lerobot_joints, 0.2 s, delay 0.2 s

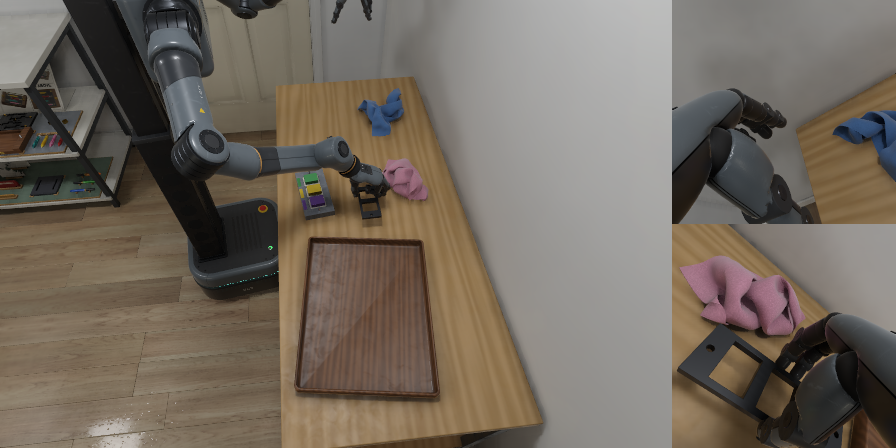R joints -2 74 -39 107 17 -35 69, 490 -401 58, 0 0 -100, 99 -14 0, 52, tips 17 11 124, 27 80 124, 6 80 124, -13 41 58. L joints 32 32 -26 116 22 -97 43, 589 146 311, 0 0 -100, -100 0 0, 96, tips 17 13 122, 29 -106 123, 6 -107 125, -18 -107 121. Torso joints 766. Base. Camera 209 -1118 953, 14 57 -81, 97 -25 -1
{"right_j1.pos": -2.2, "right_j2.pos": 73.8, "right_j3.pos": -39.0, "right_j4.pos": 106.7, "right_j5.pos": 16.5, "right_j6.pos": -35.1, "right_j7.pos": 69.0, "right_grip.pos": 54, "right_thumb_x.pos": 16.5, "right_thumb_y.pos": 11.4, "right_thumb_z.pos": 123.7, "right_index_x.pos": 26.6, "right_index_y.pos": 79.9, "right_index_z.pos": 124.4, "right_middle_x.pos": 5.6, "right_middle_y.pos": 80.1, "right_middle_z.pos": 124.3, "right_ring_x.pos": -13.4, "right_ring_y.pos": 41.2, "right_ring_z.pos": 58.1, "left_j1.pos": 32.3, "left_j2.pos": 31.5, "left_j3.pos": -26.3, "left_j4.pos": 116.5, "left_j5.pos": 22.2, "left_j6.pos": -97.2, "left_j7.pos": 43.5, "left_grip.pos": 100, "left_thumb_x.pos": 16.9, "left_thumb_y.pos": 12.6, "left_thumb_z.pos": 122.0, "left_index_x.pos": 29.1, "left_index_y.pos": -106.0, "left_index_z.pos": 123.5, "left_middle_x.pos": 5.6, "left_middle_y.pos": -106.9, "left_middle_z.pos": 124.6, "left_ring_x.pos": -18.0, "left_ring_y.pos": -107.0, "left_ring_z.pos": 121.0, "t1.pos": 766.3, "forward.pos": 0.0, "left.pos": 0.0, "turn_left.pos": 0.0}

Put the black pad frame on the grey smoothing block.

{"right_j1.pos": -9.7, "right_j2.pos": 77.8, "right_j3.pos": -35.2, "right_j4.pos": 114.7, "right_j5.pos": 12.7, "right_j6.pos": -36.1, "right_j7.pos": 72.8, "right_grip.pos": 39, "right_thumb_x.pos": 18.7, "right_thumb_y.pos": 35.7, "right_thumb_z.pos": 119.8, "right_index_x.pos": 25.6, "right_index_y.pos": 66.7, "right_index_z.pos": 122.6, "right_middle_x.pos": 5.6, "right_middle_y.pos": 67.9, "right_middle_z.pos": 121.6, "right_ring_x.pos": -13.4, "right_ring_y.pos": 42.1, "right_ring_z.pos": 56.4, "left_j1.pos": 32.2, "left_j2.pos": 31.5, "left_j3.pos": -26.3, "left_j4.pos": 116.5, "left_j5.pos": 22.2, "left_j6.pos": -97.2, "left_j7.pos": 43.5, "left_grip.pos": 100, "left_thumb_x.pos": 16.8, "left_thumb_y.pos": 12.6, "left_thumb_z.pos": 122.0, "left_index_x.pos": 29.1, "left_index_y.pos": -106.0, "left_index_z.pos": 123.5, "left_middle_x.pos": 5.6, "left_middle_y.pos": -106.9, "left_middle_z.pos": 124.6, "left_ring_x.pos": -18.0, "left_ring_y.pos": -107.0, "left_ring_z.pos": 121.0, "t1.pos": 766.3, "forward.pos": 0.0, "left.pos": 0.0, "turn_left.pos": 0.0}
